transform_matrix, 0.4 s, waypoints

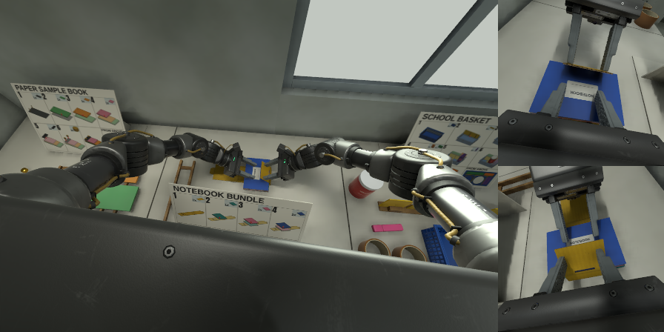R 504 -9 58, -3 71 -70, 100 4 0, 51. L 506 53 40, 1 -83 -56, -100 -2 0, 50. Base. Head 9 62. Camera 113 9 822, 47 7 -88, 15 -99 0
right matrix: -0.027 0.999 -0.028 0.504 0.703 0.039 0.710 -0.009 0.711 0.000 -0.703 0.058; gripper: 0.051
left matrix: 0.009 -1.000 0.015 0.506 -0.558 -0.017 -0.830 0.053 0.830 -0.001 -0.558 0.040; gripper: 0.050
base: 0.000 0.000 0.000
head: 0.149 1.081

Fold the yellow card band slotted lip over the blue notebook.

right matrix: -0.038 0.999 -0.027 0.503 0.710 0.046 0.702 -0.004 0.703 0.007 -0.711 0.050
left matrix: 0.010 -1.000 0.015 0.505 -0.562 -0.018 -0.827 0.053 0.827 -0.001 -0.562 0.038
head: 0.148 1.078
